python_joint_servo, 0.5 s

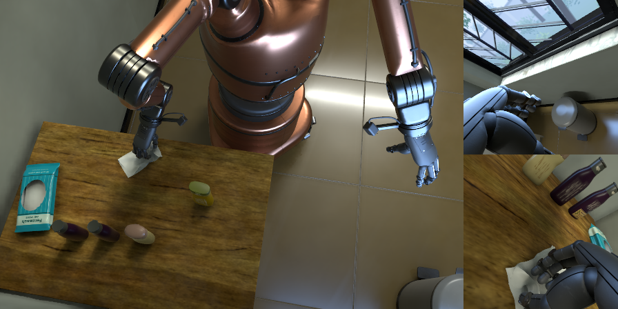R joints 60 59 -26 130 -12 -65 16, 109 -499 16, 0 -1 -100, 36 -93 1, 22, tips 13 22 104, 18 57 105, 3 56 105, -11 57 102. L joints -48 62 -39 79 -4 21 32, 607 -63 292, 0 0 -100, -100 0 0, 81, tips 13 10 103, 18 -89 104, 3 -89 105, -11 -90 102. Torso joints 195. Camera 628 -536 1131, -30 19 -93, 58 81 -2
right.servo_j([1.040, 1.023, -0.451, 2.271, -0.214, -1.131, 0.275])
right.gripper.move(0.022)
right.move_thumb(0.013, 0.022, 0.104)
right.move_index(0.018, 0.057, 0.105)
right.move_middle(0.003, 0.056, 0.105)
right.move_ring(-0.011, 0.057, 0.102)
left.servo_j([-0.842, 1.090, -0.673, 1.384, -0.063, 0.362, 0.552])
left.gripper.move(0.081)
left.move_thumb(0.013, 0.010, 0.103)
left.move_index(0.018, -0.089, 0.104)
left.move_middle(0.003, -0.089, 0.105)
left.move_ring(-0.011, -0.090, 0.102)
torso.move(0.195)

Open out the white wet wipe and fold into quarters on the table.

right.servo_j([1.033, 0.987, -0.460, 2.309, -0.220, -1.146, 0.269])
right.gripper.move(0.036)
right.move_thumb(0.013, 0.015, 0.104)
right.move_index(0.018, 0.064, 0.105)
right.move_middle(0.003, 0.063, 0.105)
right.move_ring(-0.011, 0.064, 0.102)
